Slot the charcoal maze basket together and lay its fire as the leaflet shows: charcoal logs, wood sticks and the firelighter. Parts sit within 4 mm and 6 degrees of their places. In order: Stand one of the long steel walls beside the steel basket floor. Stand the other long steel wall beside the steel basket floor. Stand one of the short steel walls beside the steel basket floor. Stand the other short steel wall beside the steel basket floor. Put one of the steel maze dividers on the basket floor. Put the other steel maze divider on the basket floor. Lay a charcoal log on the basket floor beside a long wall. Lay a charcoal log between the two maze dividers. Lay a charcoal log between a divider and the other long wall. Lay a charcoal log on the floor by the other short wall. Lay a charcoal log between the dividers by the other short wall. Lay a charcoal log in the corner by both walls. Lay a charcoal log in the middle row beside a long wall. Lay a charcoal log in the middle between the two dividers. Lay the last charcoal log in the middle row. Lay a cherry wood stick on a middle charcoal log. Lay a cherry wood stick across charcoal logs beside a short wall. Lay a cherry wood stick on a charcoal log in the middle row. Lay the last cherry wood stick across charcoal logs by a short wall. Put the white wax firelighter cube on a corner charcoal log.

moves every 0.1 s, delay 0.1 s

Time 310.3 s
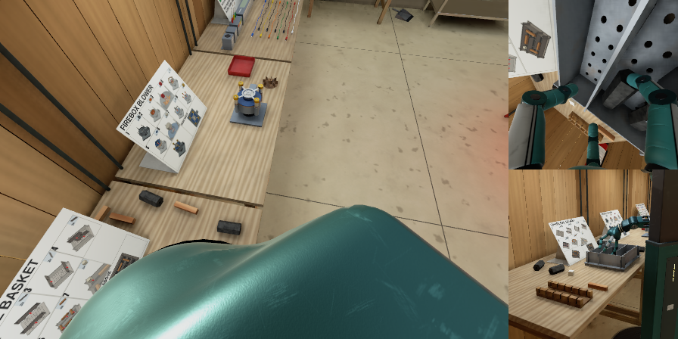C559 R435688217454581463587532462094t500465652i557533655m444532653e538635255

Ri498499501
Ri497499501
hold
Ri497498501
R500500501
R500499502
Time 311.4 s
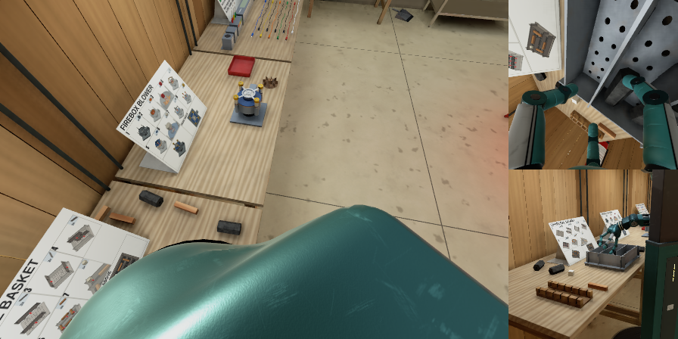C559 R435682219454581463587532462090t500465652i552530657m444532653e540634253

R500476501
R499481500
R500488500
R500494500
hold
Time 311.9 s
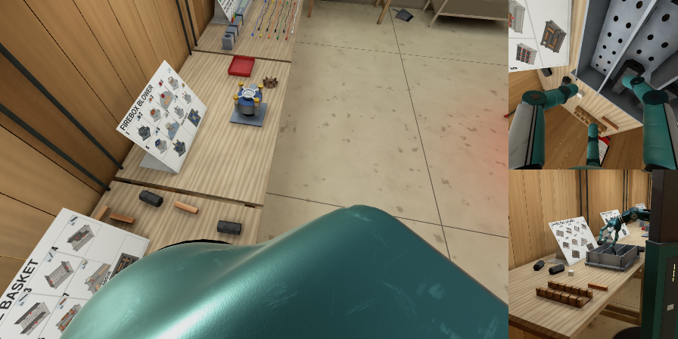C559 R435674219454581463587532462090t500465652i552530657m444532653e540634253

hold
R499501496
R499503492
R498505486
R498506481
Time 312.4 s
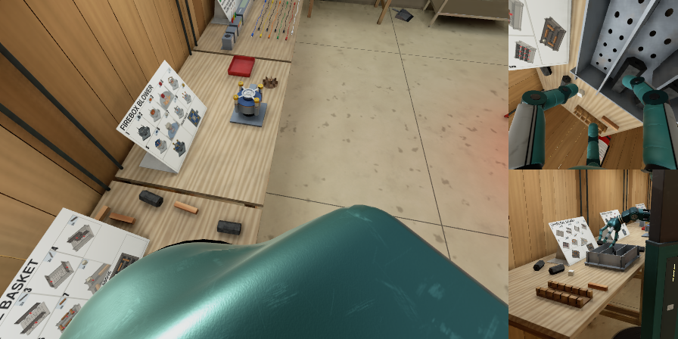C559 R435675216454581463587532462090t500465652i552530657m444532653e536635258

R497506478
R497506479
R498508483
R499509487
R500511493
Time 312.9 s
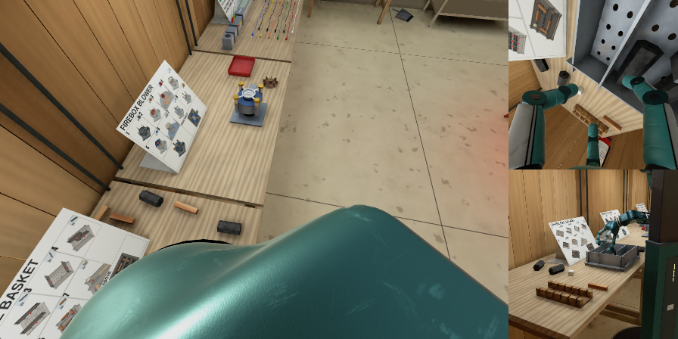C559 R434679206454581463587532462090t500465652i552530657m444532653e524638265

R500512497
R501510500
R500507500
hold
R500501500
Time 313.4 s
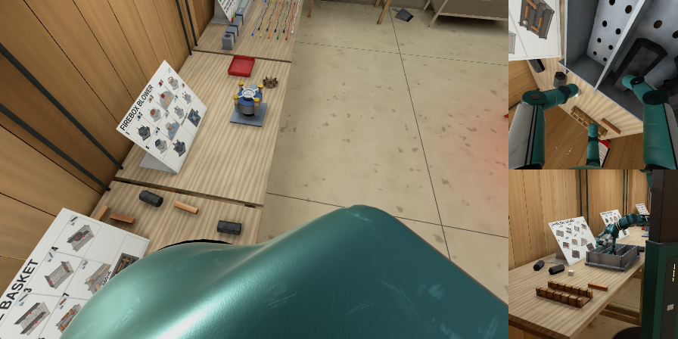C559 R434683205454581463587532462090t500465652i552530657m444532653e523639265

hold
hold
R500503501
R500505501
R500506500
R500505499
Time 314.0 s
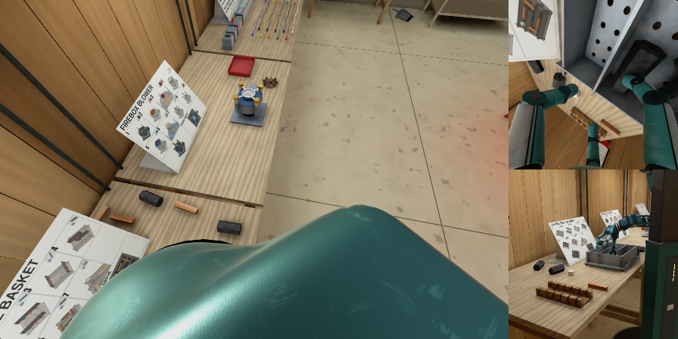C559 R434685205454581463587532462090t500465652i552530657m444532653e523639265

R500505500
R500505500
hold
hold
R499503499
R500503500
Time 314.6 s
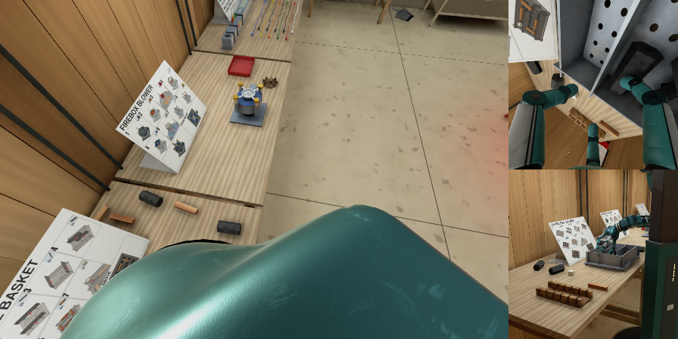C559 R434686206455581463587531462088t500465652i549528657m444532653e523639265

R500503501
R501503502
hold
hold
hold
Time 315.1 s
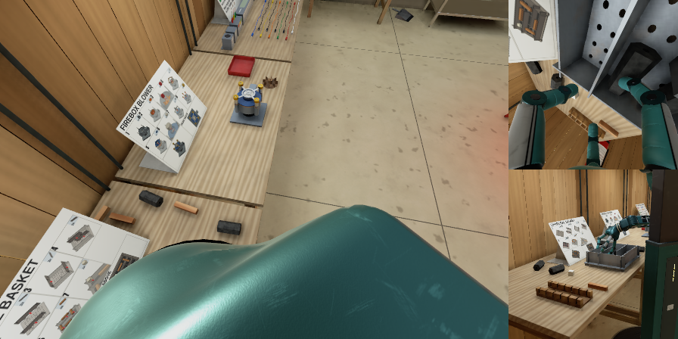C559 R435686206454581463587531462086t500465652i547527657m444532653e524638266

R500502501
hold
R501502502
hold
R501502502
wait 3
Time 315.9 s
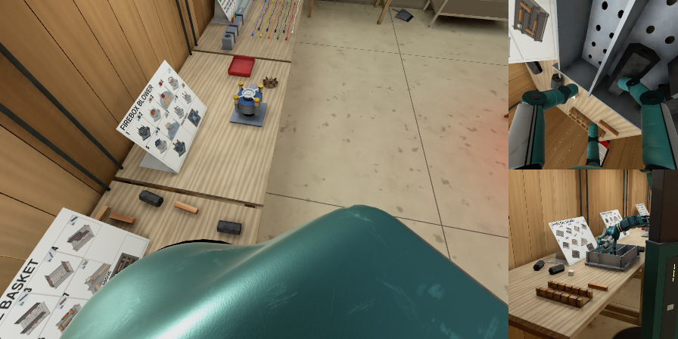C559 R435686207454581463587532462085t500465652i546526657m444532653e525638266

R501502502
R501502503
R502502503
R502502503
hold
hold
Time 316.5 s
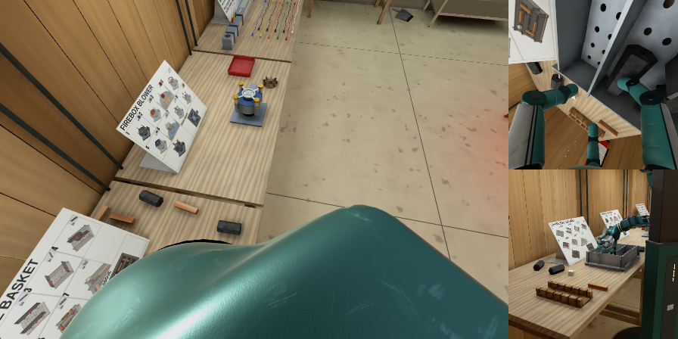C559 R436686208454581463587532462085t500465652i545526657m444532653e526637267

hold
R500501501
R499501500
R498500498
R497499496
R495498494
R493497494
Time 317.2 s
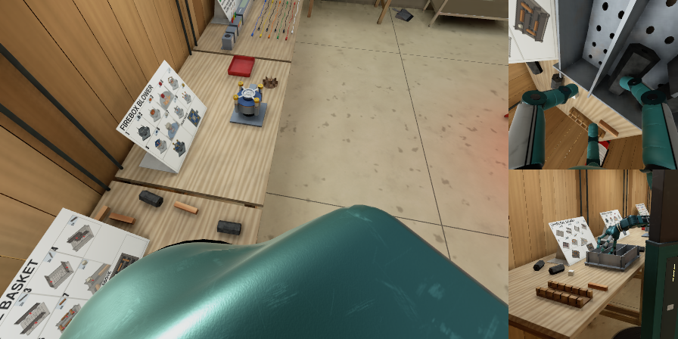C559 R434685206454581463587532462089t500465652i550529657m444532653e524638266

R491496493
R491494494
R492495495
R494496497
hold
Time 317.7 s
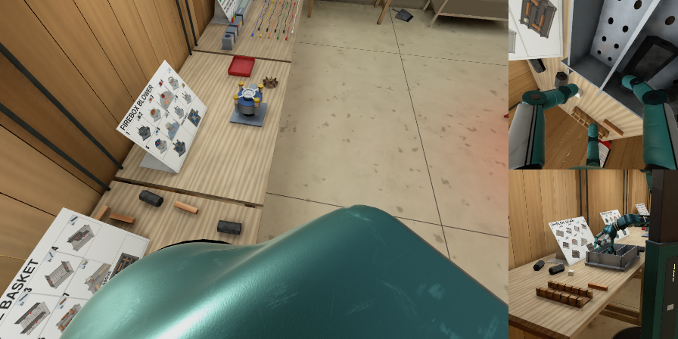C559 R431683204454581463587532462090t500465652i552530657m444532653e521640262

hold
hold
Rt500493501i491495500m498501500
Rt500493500i485491500
Ri485491500
Ri485491499
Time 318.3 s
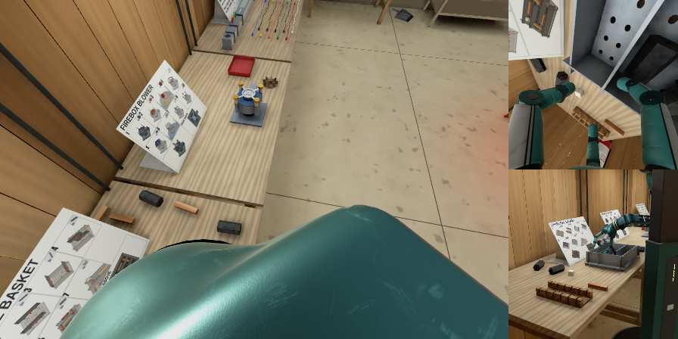C559 R430683203454581463587532462086t500458652i539523657m443533653e521641262

Ri485491498
Ri486492497
Ri487493497
Ri489493497
Ri491495498
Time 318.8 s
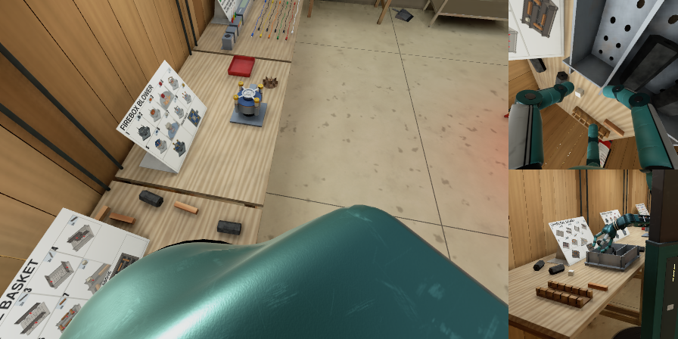C559 R430683203454581463587532462071t500458652i520511654m442533653e521641262

hold
hold
R502500501501501499500
R506500502503502498500
R511501502506504496500
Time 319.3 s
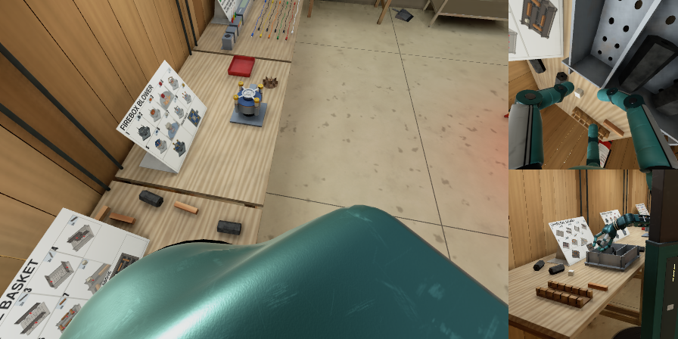C559 R431683204455582465587531461067t500458652i514508653m442533653e520641263

R515502503509506494500
R518503504511507493500
R519503505512507493500
R520503505512507493500
R519504505511507493500
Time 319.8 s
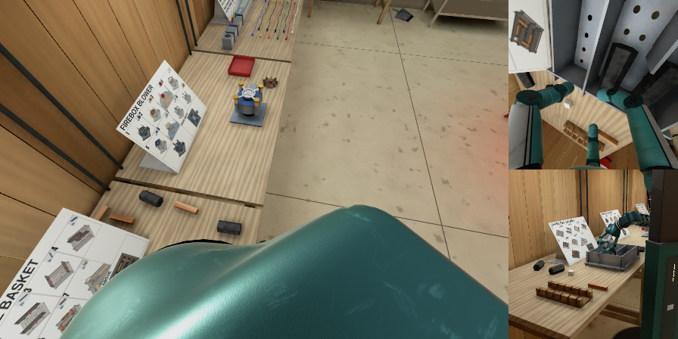C559 R441684207461591486585529456067t500458652i514508653m442533653e510643265

R515507505509505494500
R509511504506503496500
R505515503
R502516502
R501516502500500499500
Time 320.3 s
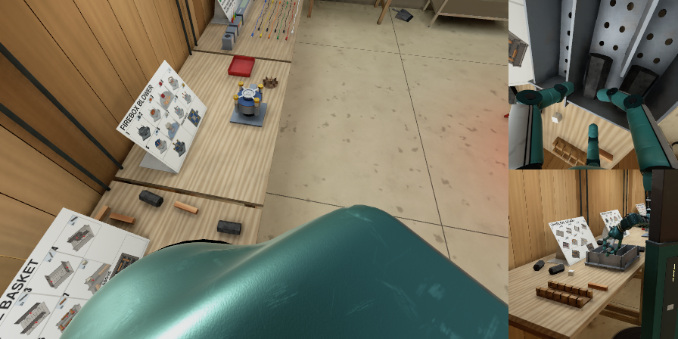C559 R446690209466594496584529454067t500458652i514508653m442533653e506644264

R501515501
R501511500
R500507500
R500503500
hold
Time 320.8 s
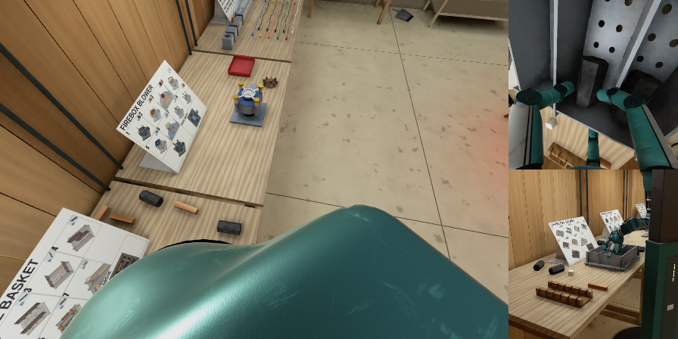C559 R446696209467594496584528454067t500458652i514508653m442533653e506643264

hold
hold
R500503500
R500506500
R500507500
R500507500
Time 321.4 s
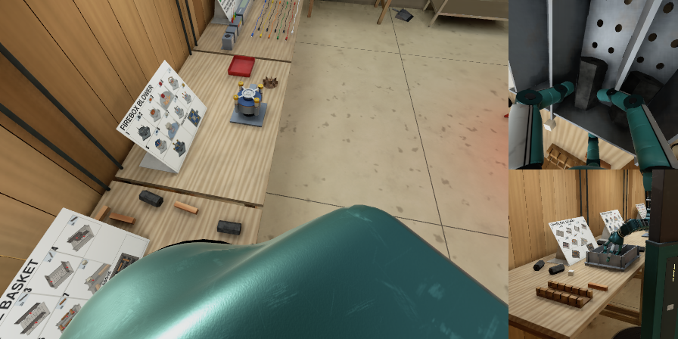C559 R446697209467594496584528454067t500458652i514508653m442533653e506643264

R500507500
R501506500
R500504500
R500503500
R501502501
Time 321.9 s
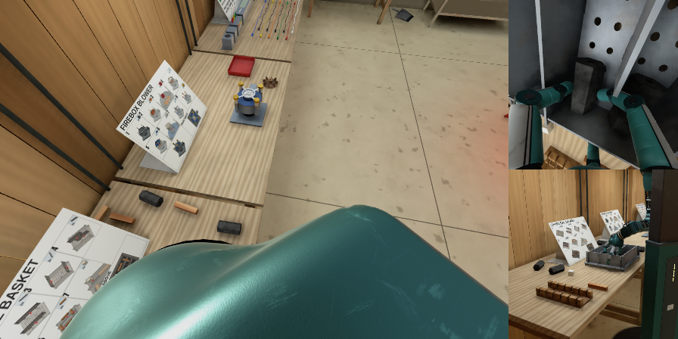C559 R446700209467594496584528454067t500457652i514508652m442533653e506644263

Rt500502501
R502501502t500503501
hold
R502501502t500504500
Rt500505499
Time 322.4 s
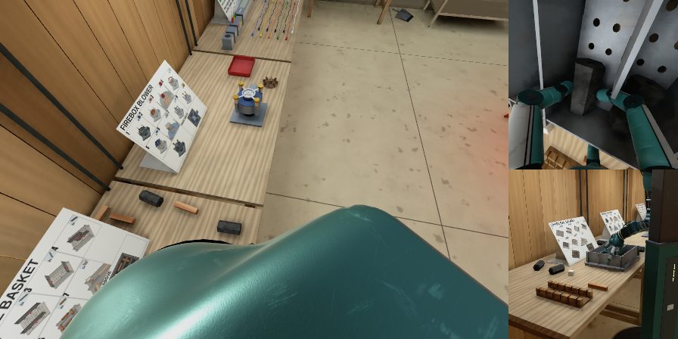C559 R446700210466594496584528454067t500457653i514508652m442533653e506643264

Rt500505498
Rt500505497
Rt500504497
hold
Rt500502499
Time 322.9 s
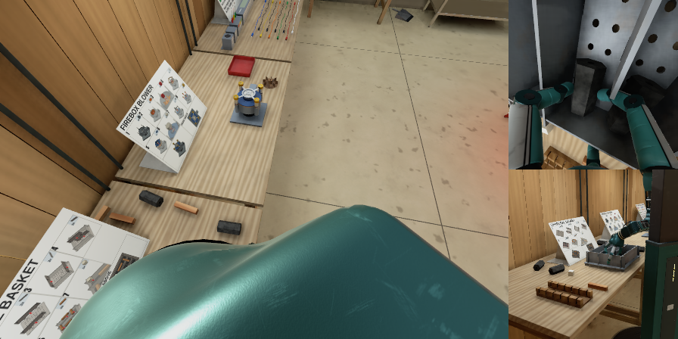C559 R447700210467594496584528454066t500459651i514508653m442533653e506643264

R500501501
R500501502
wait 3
R500500501
R500499501
R500497501
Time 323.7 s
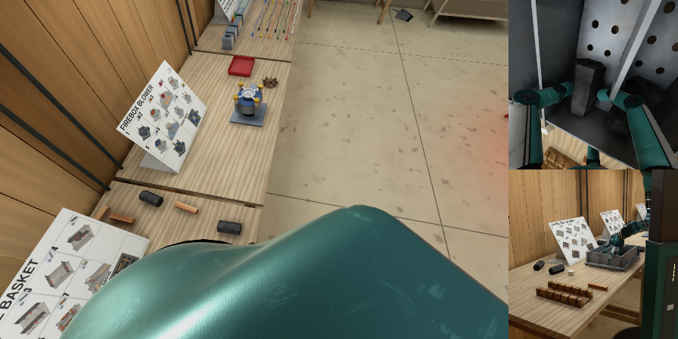C559 R447700210467594496584528454067t500458651i514508653m442533653e507643265

R500495500t500499503
R500492500t500498504i498499500
R501488499t500498503i499499500
R501483500t500500499
R500480500
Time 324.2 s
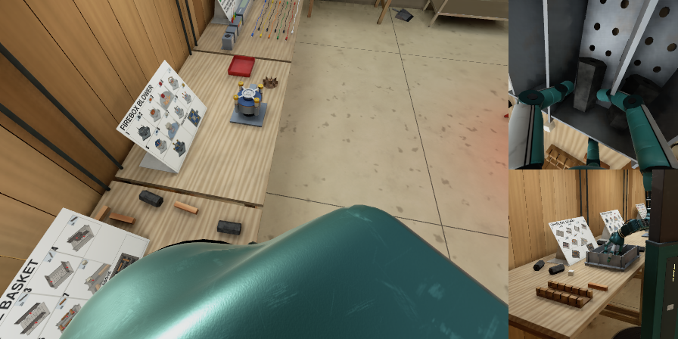C559 R447696210467594496584528454067t500457654i513508653m442533653e507643265

R500479500
R500479499
R500483499
R500488500
hold
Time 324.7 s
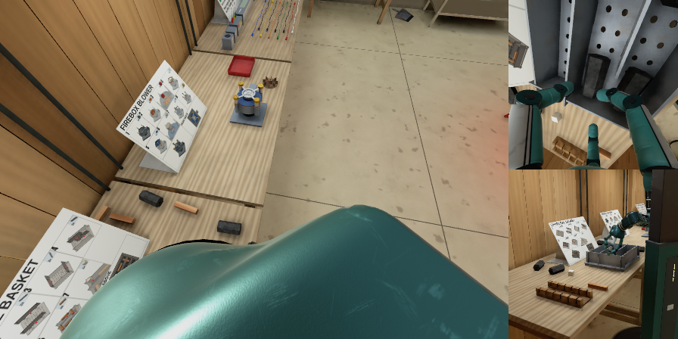C559 R447686210467594496584528454067t500457652i513508653m442533653e506643265

hold
R500500500
hold
hold
R499498498
R498495497
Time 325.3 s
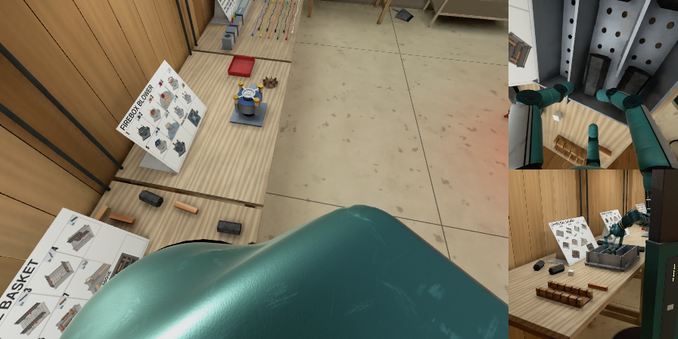C559 R447685210467594496584528454067t500457652i513508653m442533653e506643265

R495490495
R491487493
R484486488501500499500
R477487484501500498500
R468492480501500498500
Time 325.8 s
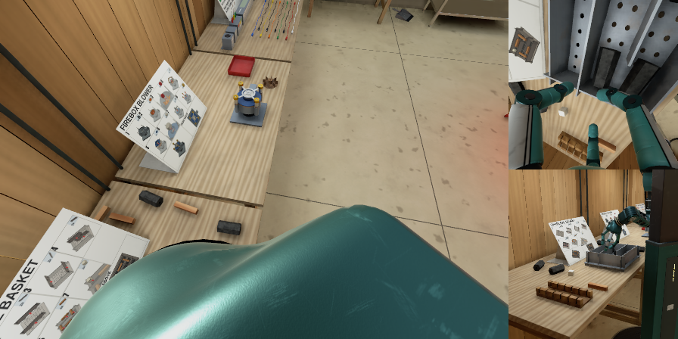C559 R440679205468595497585527454067t500457652i513508653m442533653e504646255

R461498478502499497500
R458500476502499497500
R458500476502499497500
R458500476501500497500
R458500477501500497500
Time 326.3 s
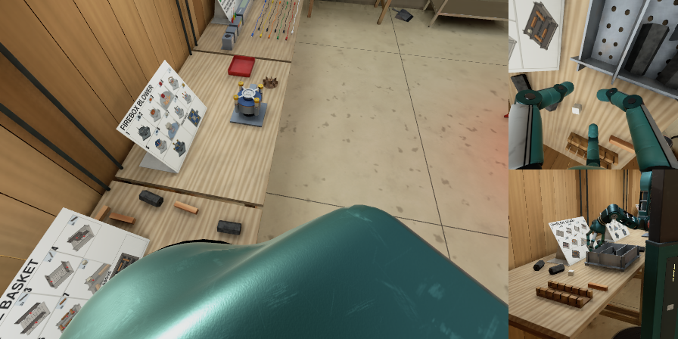C559 R419678193475597500587523456067t500457652i513508653m442533653e491647233

R458500476502499497500
R458500476502499497500
R458500475501499497500
R458501476501500498500
R458501476501500498500
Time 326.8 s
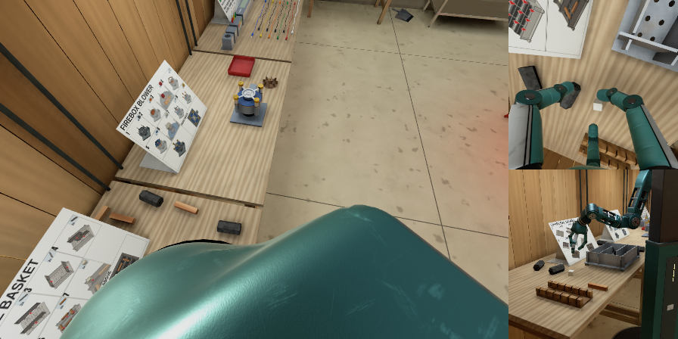C559 R397679181481598502589519458067t500457652i513508653m442533653e471641216

R459501476501499497500
R460500477501499497500
R461500478502499498500
R466500481501500498500
R473501485501500498500
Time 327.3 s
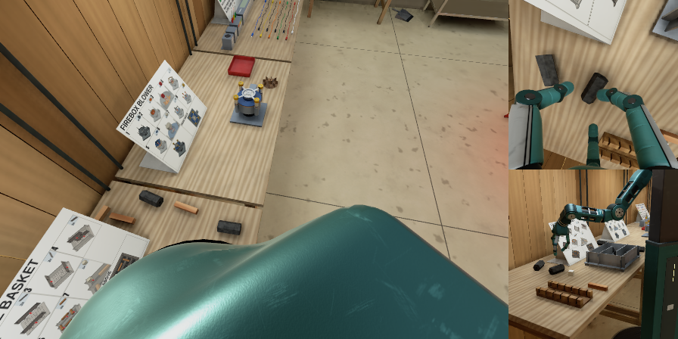C559 R377679170486599505590515459067t500457652i513508653m442533653e451625202

R483501490
R491500494
R497500498
hold
hold
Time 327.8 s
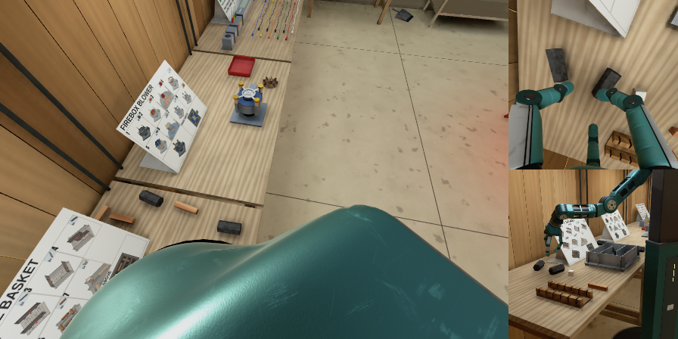C559 R372679167487599506590514459067t500457652i513508653m442533653e446618198

hold
Rt500506500i506504499m501499499
R500500500
Ri511507503m501500500
Ri514508504
Ri514508503
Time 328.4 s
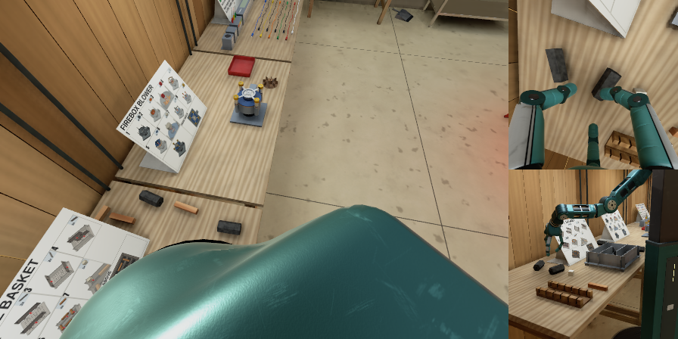C559 R372680167487599506590514459069t500463652i522513654m443533652e446618198

Ri511507501
Ri511506500
Ri511506500
Ri511506499
Ri510506499
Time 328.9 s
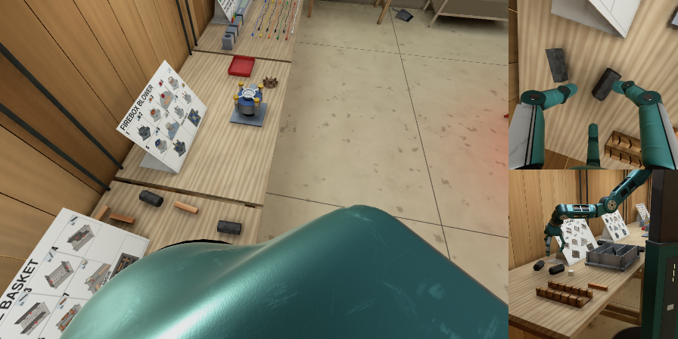C559 R372680167487599506590514459082t500463652i540523656m443533653e446618198

Ri510506498
Ri510506498
Ri509505498
R500505500e499504500
R500513500e499512500
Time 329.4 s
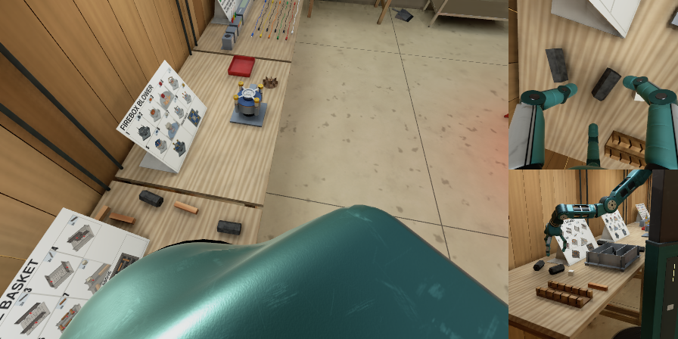C559 R372680167487599506590514459093t500463652i554531653m443533653e446619198

R500521500e499519500
R500526500e499521500
R500526500e499521500
R500523500e499521500
R500519500e500522500
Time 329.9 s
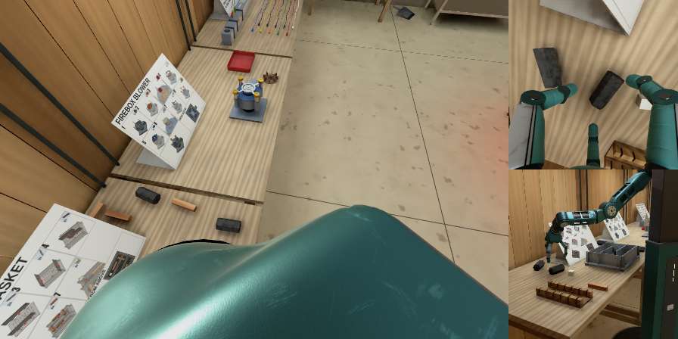C559 R372682167487599506590514459095t500463652i556532653m443533653e446619198

R500512500e500521501
hold
hold
hold
hold
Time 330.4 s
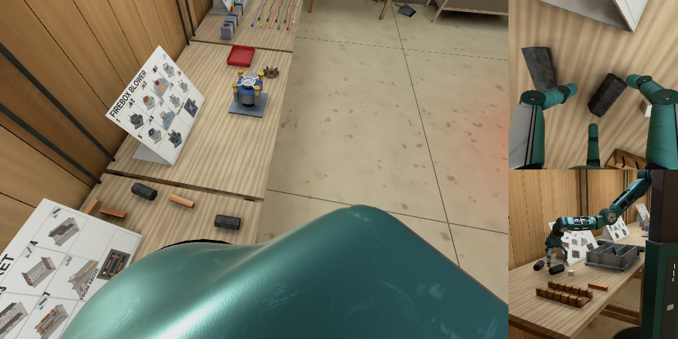C559 R372679166487599506590514459095t500463652i556532653m443533653e446618198

hold
R500502500
R500504500
R499508500500499499500
R499510499
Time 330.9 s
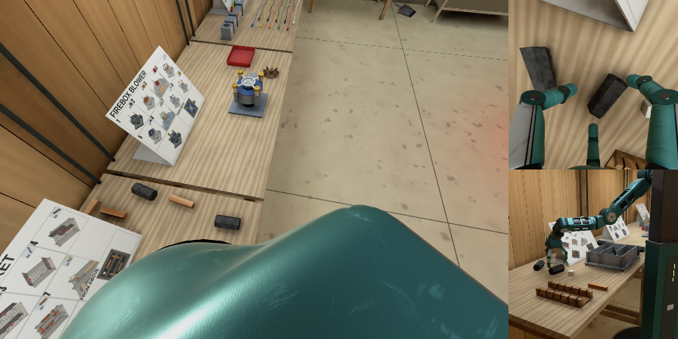C559 R371681166488599506591514460095t500463652i556532653m443533653e445617198

R499512499
R500512500
R500511500
R500507500
R500503500
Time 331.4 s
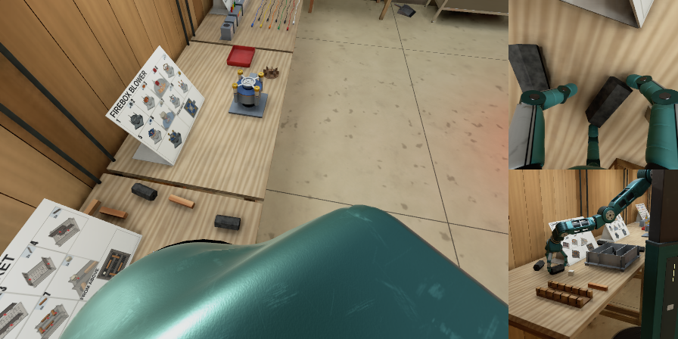C559 R371687166488599506591513460095t500463652i556532653m443533653e444615196

hold
hold
R500500500i491495500m508495500
Rm510494500
hold
Ri496497500m505497500
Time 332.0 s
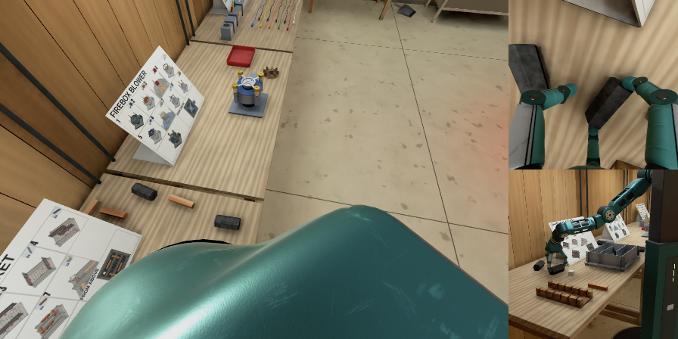C559 R371687166488599506591513460085t500463652i550529653m450529653e443615196

Ri493496499m507496499
Ri490494499m510494499
Ri489494499m512493499
Ri487493499m514492499
Ri486492499m514492499
Rm514492499
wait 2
R500499500
R500498500
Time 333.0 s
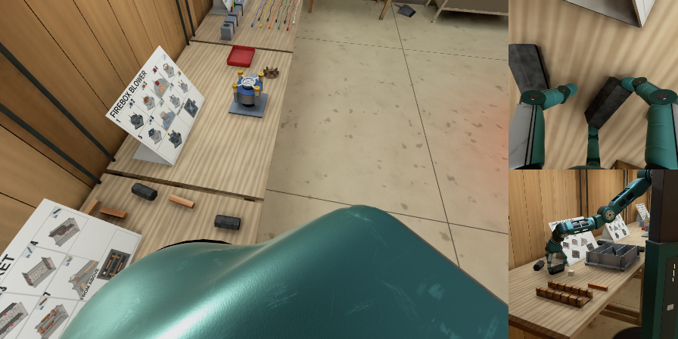C559 R371687166488599506591513460083t500463652i549528652m451528652e444615196

R500496500
R500493500
R500488501
R500483501
R501476501
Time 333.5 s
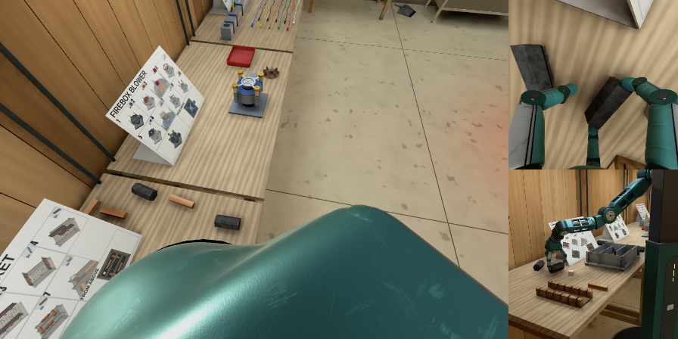C559 R371682166488599506591514460083t500463652i549528652m451528652e445617197

R501471500
R503469502
R507471506
R514477514
R520482521
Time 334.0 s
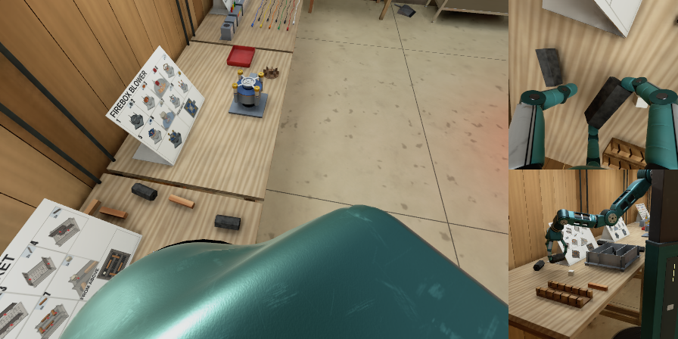C559 R374668169487599505591514460083t500463652i549528652m451528652e448622200

R526489528
R529492531
R531494532
R531493531
R530494532501499500500
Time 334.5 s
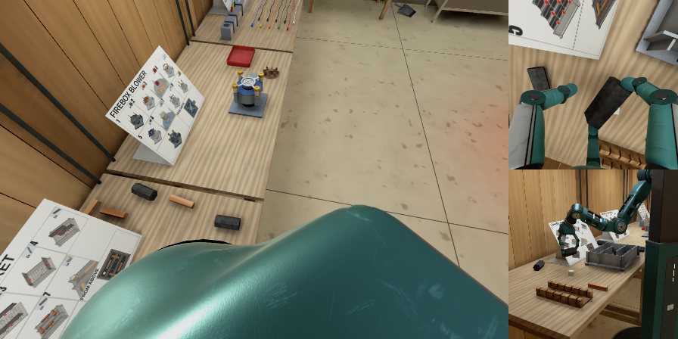C559 R389663184487599505591514460083t500463652i549528652m451528652e460635211

R529495534501498500500
R528496536500497499500
R527497537500496499500
R525498537500494500500
R524498538501493500500
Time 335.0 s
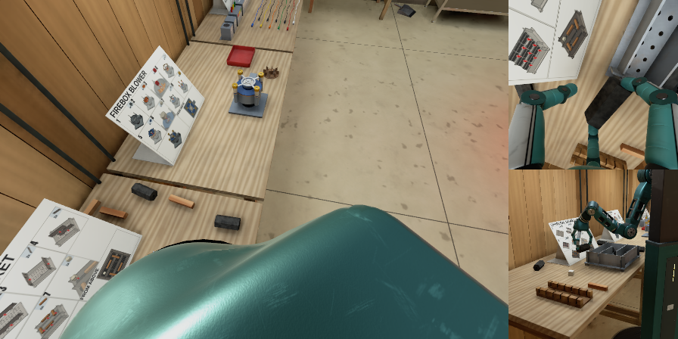C559 R404661202487599504593514467083t500463652i549528652m451528652e473644224

R524497538501493500500
R524497538501493499500
R523499535500494499500
R521500531500495500500
R516502524500497500500
